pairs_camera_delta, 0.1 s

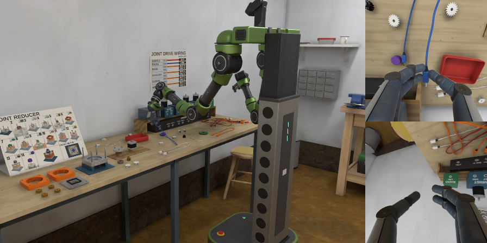R 429 -256 2554, -23 39 89, -87 33 -37, 23, tips 0 -20 145, 12 20 146, -12 20 146. L -193 11 2156, -3 97 24, -72 15 -68, 6, tips 0 12 144, 12 -10 146, -12 -12 146. Base. Camera 1443, 0 -97 -24

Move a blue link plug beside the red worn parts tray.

R: position x=+0 y=+0 z=+0 grip=+1 thumb thumb_x=+0 thumb_y=+0 thumb_z=+0 index index_x=+0 index_y=+0 index_z=+0 middle middle_x=+0 middle_y=+0 middle_z=+0 | L: position x=-10 y=+25 z=+14 rotation rx=-0.1 ry=-0.1 rz=-1.6 grip=-6 thumb thumb_x=+0 thumb_y=-12 thumb_z=-5 index index_x=+0 index_y=+10 index_z=-5 middle middle_x=+0 middle_y=+11 middle_z=-5 | base forward=+0 left=+0 turn_left=+0.0
